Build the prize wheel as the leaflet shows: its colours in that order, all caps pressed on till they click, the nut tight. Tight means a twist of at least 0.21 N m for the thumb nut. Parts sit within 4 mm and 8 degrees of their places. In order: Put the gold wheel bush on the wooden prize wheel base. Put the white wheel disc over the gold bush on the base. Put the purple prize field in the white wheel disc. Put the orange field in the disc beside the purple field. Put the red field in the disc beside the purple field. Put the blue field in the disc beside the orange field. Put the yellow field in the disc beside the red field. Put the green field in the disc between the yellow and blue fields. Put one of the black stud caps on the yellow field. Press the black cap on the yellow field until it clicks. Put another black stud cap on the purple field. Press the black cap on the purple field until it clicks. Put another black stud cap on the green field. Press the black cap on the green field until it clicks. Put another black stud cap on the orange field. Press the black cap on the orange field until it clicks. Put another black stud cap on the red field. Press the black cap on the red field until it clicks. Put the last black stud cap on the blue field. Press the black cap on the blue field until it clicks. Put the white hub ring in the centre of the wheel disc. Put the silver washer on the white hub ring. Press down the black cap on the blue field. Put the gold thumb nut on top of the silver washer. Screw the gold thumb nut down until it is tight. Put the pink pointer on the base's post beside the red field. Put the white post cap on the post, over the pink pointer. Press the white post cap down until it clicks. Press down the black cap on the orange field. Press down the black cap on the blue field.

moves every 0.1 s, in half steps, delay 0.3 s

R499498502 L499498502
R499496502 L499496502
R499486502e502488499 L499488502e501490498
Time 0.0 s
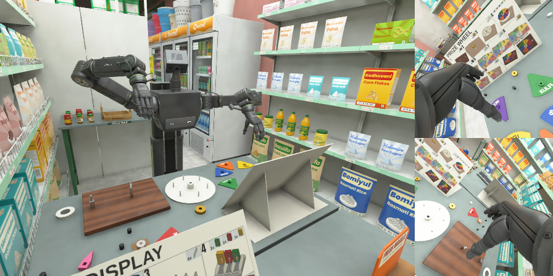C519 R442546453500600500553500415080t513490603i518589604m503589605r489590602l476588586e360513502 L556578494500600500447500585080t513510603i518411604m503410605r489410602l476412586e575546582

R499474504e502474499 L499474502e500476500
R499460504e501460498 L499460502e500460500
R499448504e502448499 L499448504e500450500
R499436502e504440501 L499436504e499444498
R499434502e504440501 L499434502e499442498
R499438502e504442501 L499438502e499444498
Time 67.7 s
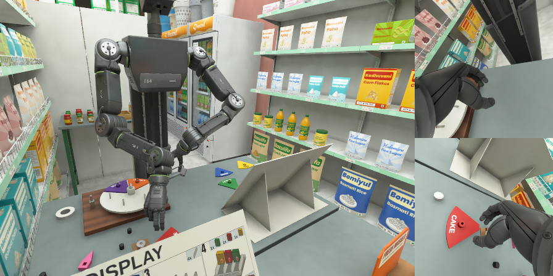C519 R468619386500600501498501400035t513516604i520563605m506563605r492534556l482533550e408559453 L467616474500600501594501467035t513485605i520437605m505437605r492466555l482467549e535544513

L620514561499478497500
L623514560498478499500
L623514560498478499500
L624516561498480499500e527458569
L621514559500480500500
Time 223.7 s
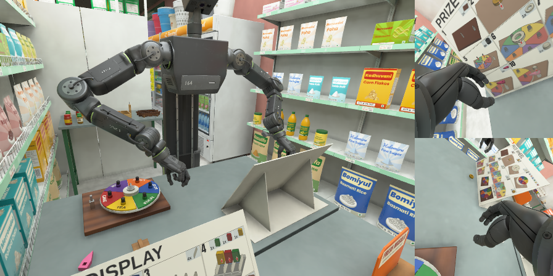C519 R475605423500600500600500500030t513518604i520561605m505561605r492534556l482533551e388527435 L595604475500600500429500571031t513483605i520439606m506439606r491466556l482467550e595526558

hold
hold
hold
L500500500
hold
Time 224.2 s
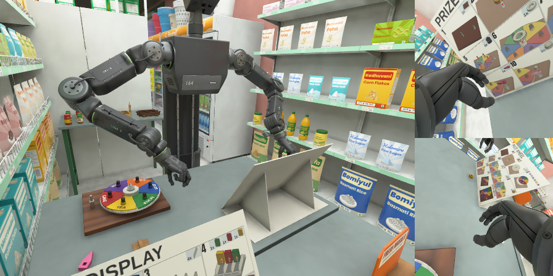C519 R475605423500600500600500500030t513518604i520561605m505561605r492534556l482533551e388527435 L596605475500600500429500571031t513483605i520439606m506439606r491466556l482467550e595526558

R508500507500498500500t500495500i500505500m500504500
R533508519500490500500t500492500i500508500m500508500
R564516533500482500500m500507500
R599522545500476500500
R619526555500470500500
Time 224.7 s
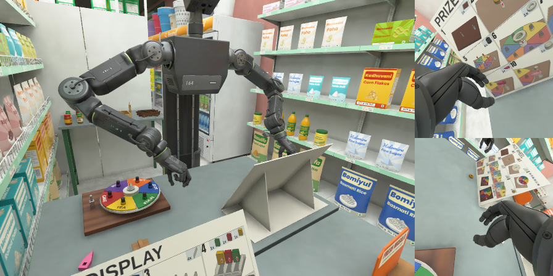C519 R476605423500600500600500500031t513518604i520561605m505561605r492534556l482533551e388527435 L596605475500600500429500571031t513483605i520439606m506439606r491466556l482467550e595527558

R629526561500468500500
R632526563498466499500
R631526564498466499500
R631528564500466500500
R631528564500466500500
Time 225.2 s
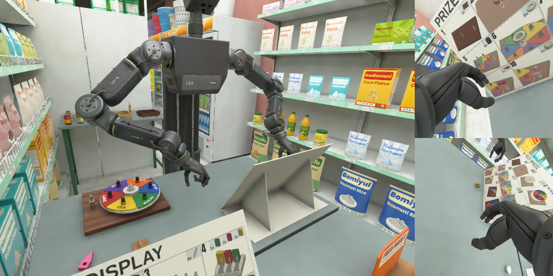C519 R492609430500600500599500514046t513510604i520568605m505569605r492534556l482533551e402542435 L596605475500600500429500571031t513483605i520439606m506439606r491466556l482467550e595527558

R631528564500466500500
R631528564499466497500
R630528563499466497500
R631526562499468497500
R626524561500468500500
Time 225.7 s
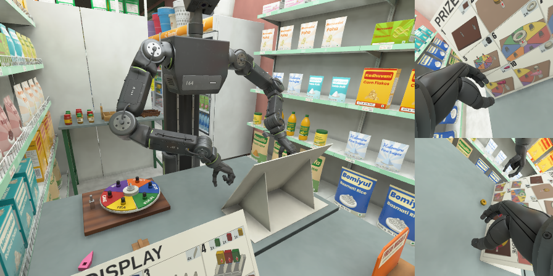C519 R519615443499600500593501537046t513510604i520568605m505569605r492534556l482533551e429555435 L596605475500600500429500571031t513483605i520439606m506439606r491466556l482467550e595527558

R611522555500472500500
R588516544498478499500
R554508527499486497500
hold
R507500504
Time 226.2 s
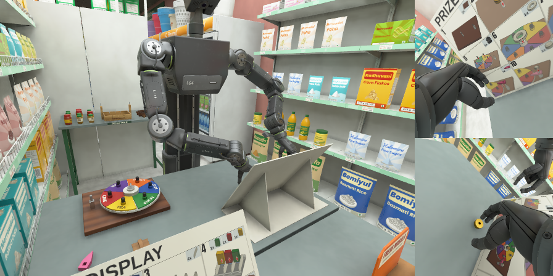C519 R548622456499600500580500560046t513510604i520568605m505569605r492534556l482533551e460556440 L596605475500600500429500571031t513483605i520439606m506439606r491466556l482467550e595526558

hold
hold
L499498502
hold
hold
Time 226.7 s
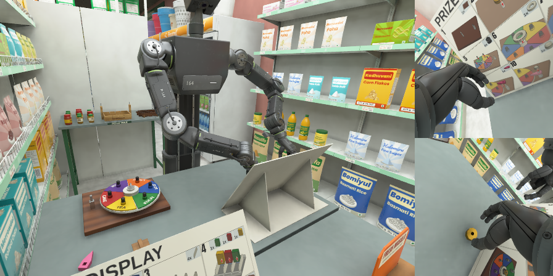C519 R555623459500600500576500564046t513510604i520568605m505569605r492534556l482533551e469555443 L596605475500600500429500571031t513483605i520439606m506439606r491466556l482467550e595527558

hold
R490514497t500502500i500499500m500499500
R486530496t500506500i500495500m500495500
R486538496
R489536498i500495500m500495500
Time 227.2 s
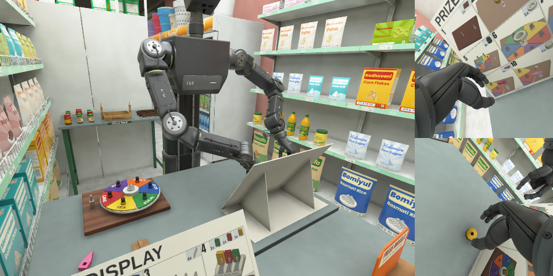C519 R555623459500600500576500564046t513510604i520568605m505569605r492534556l482533551e469555443 L596605475500600500429500571031t513483605i520439606m506439606r491466556l482467550e595526558

R496528500t500504500i500495500m500495500
R497520501i500495500m500495500e514496504
Rt500503500i500496500m500495500
Rt500503500i500496500m500495500
Rt500504500i500496500m500495500
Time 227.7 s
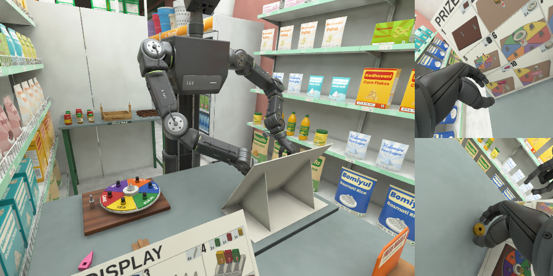C519 R554630459500600500577500564032t513516604i520561605m505562605r492534556l482533551e470556445 L596605475500600500429500571031t513483605i520439606m506439606r491466556l482467550e595526558

Ri500496500m500495500
Rt500501500i500495500m500499500
Rt499499500i500497500
Rt500505499i500499500m500497499r500500499l501500499
Rt500509498i499499499r500500497l501500498
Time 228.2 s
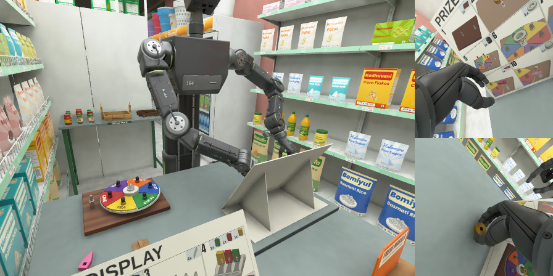C519 R554631459500600500577500564024t513519605i520556605m505556606r492534556l482533551e471555445 L596605475500600500429500571031t513483605i520439606m506439606r491466556l482467550e595526558

R497492501t501506499i499500499
R496484500t500506499i499498499m500497499l500500498e496494484
R489464498500496500500r500500498l500500498
R474446497500490500500m500496499r500500498l500500498
R436446491500482500500t500506499r500500498
